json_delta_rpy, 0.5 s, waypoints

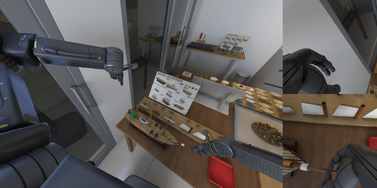R 404 -192 871, -33 68 -65, 54 -43 -72, 0, tips 15 30 91, 16 47 91, 6 36 56, -8 35 50, -18 34 46. L 490 287 1202, 8 -1 -100, -74 -67 -5, 26, tips 12 -21 104, 19 -59 106, 6 -59 105, -8 -34 55, -18 -33 50. Base. Camera 131 29 1516, 67 26 -69, 35 -94 0

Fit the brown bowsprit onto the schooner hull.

{"right": {"position": {"x": 2.1, "y": 11.5, "z": -6.0}, "rotation": {"roll": -0.7, "pitch": 0.3, "yaw": 0.5}, "thumb": {"thumb_x": 0.1, "thumb_y": 3.0, "thumb_z": -1.6}, "index": {"index_x": 0.0, "index_y": -2.4, "index_z": -1.5}, "middle": {"middle_x": 0.0, "middle_y": -0.1, "middle_z": 0.0}, "ring": {"ring_x": 0.0, "ring_y": 0.0, "ring_z": 0.1}, "little": {"little_x": 0.1, "little_y": 0.0, "little_z": -0.2}}, "left": {"position": {"x": -0.3, "y": 0.2, "z": -0.2}, "thumb": {"thumb_x": 0.1, "thumb_y": 0.0, "thumb_z": 0.0}, "ring": {"ring_x": 0.0, "ring_y": 0.0, "ring_z": -0.6}, "little": {"little_x": 0.2, "little_y": 0.0, "little_z": 0.0}}, "base": {"forward": 0.1, "left": 0.0, "turn_left": 0.0}}
